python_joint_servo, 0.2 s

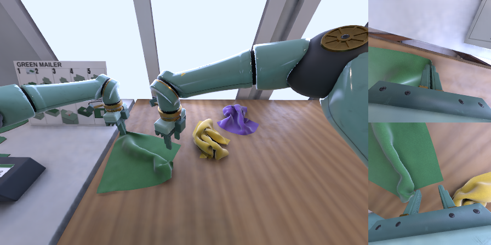R joints 128 -1 -117 81 -85 82 -12, 524 41 73, -2 -1 -100, 87 -50 -1, 44. L joints 113 36 -111 69 -105 97 -89, 625 280 19, -11 0 -99, 99 0 -11, 2. Torso joints 176. Base. Head 0 42. Camera 227 0 433, 74 0 -67, 0 -100 0
right.servo_j([2.237, -0.023, -2.041, 1.411, -1.485, 1.434, -0.218])
right.gripper.move(0.044)
left.servo_j([1.968, 0.621, -1.929, 1.204, -1.840, 1.701, -1.555])
left.gripper.move(0.002)
torso.move(0.176)
base.move(0.000, 0.000, 0.000)
head.move(0.000, 0.732)

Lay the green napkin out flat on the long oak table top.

right.servo_j([2.230, -0.020, -2.040, 1.390, -1.492, 1.435, -0.383])
left.servo_j([1.967, 0.621, -1.929, 1.203, -1.840, 1.702, -1.556])
left.gripper.move(0.000)
head.move(0.002, 0.733)
